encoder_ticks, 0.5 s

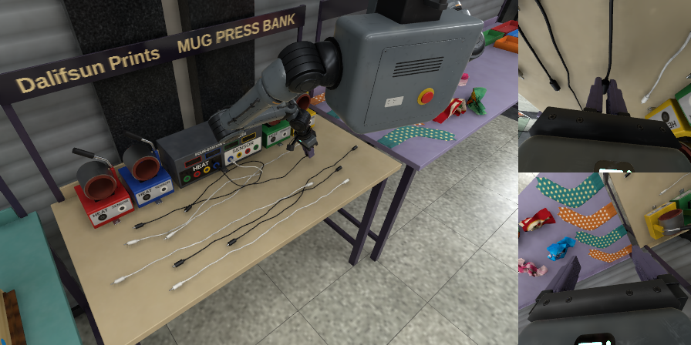R joints 134 -11 122 75 84 47 -144, 541 -374 1342, 0 0 -100, 0 100 0, 94. L joints 32 36 -73 110 -55 -42 59, 314 40 850, 10 -34 -94, 96 28 0, 13. Torso joints 537. Base. Camera -694 587 1730, 71 -22 -66, -30 -95 0
3574,1920,3430,2900,3003,2578,412,94,2407,2457,1216,3295,1420,1569,2724,13,537,0,0,2048

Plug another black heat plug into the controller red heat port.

3574,1920,3431,2900,3003,2579,413,94,2406,2582,1273,3462,1349,1541,2955,0,536,0,0,2048
